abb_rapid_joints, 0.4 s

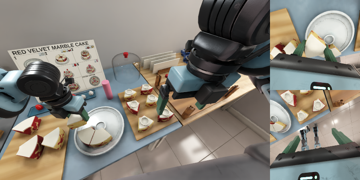R joints 122 37 -55 131 -64 115 -79, 330 -158 243, 0 0 -100, 0 -100 0, 110. L joints 118 49 -83 123 92 -95 60, 424 197 102, 0 0 -100, -25 -97 0, 59. Torso joints 356. Base. Camera 211 -12 458, 68 -10 -72, -15 -99 0
T_ROB_R: MoveAbsJ [121.8,36.7,-55.4,131.4,-64.3,115.0,-79.2], vmax, fine, tool0;
T_ROB_R: g_MoveTo 110.0;
T_ROB_L: MoveAbsJ [118.2,49.1,-82.8,123.5,91.7,-95.3,59.7], vmax, fine, tool0;
T_ROB_L: g_MoveTo 59.3;
Set_torso [356.2];
Set_base [0.0,0.0,0.0];

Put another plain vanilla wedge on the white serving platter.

T_ROB_L: MoveAbsJ [116.0,48.3,-84.0,123.2,88.9,-93.8,59.5], vmax, fine, tool0;
T_ROB_L: g_MoveTo 53.4;
Set_base [-0.2,-0.1,0.0];
